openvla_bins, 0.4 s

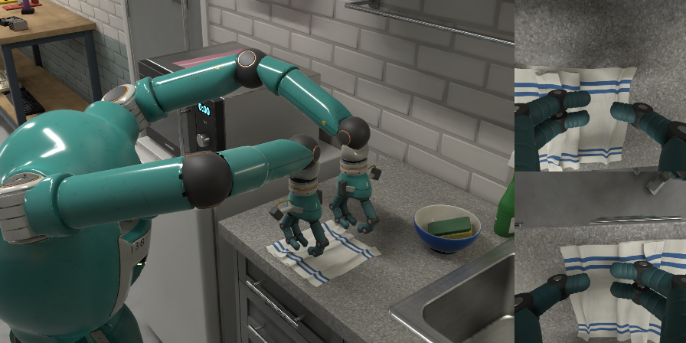R 106 174 1296, 7 91 40, -58 -29 76, 20, tips 0 -19 130, 12 18 130, -12 18 131. L 226 133 1365, 8 92 39, 58 27 -77, 20, tips 0 19 130, 12 -18 130, -12 -18 130. Camera 805, -2 -89 -46

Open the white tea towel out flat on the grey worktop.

146 142 105 144 123 138 41 128 128 128 128 128 128 128 128 128 148 140 105 145 124 137 40 128 128 128 128 128 128 128 128 128
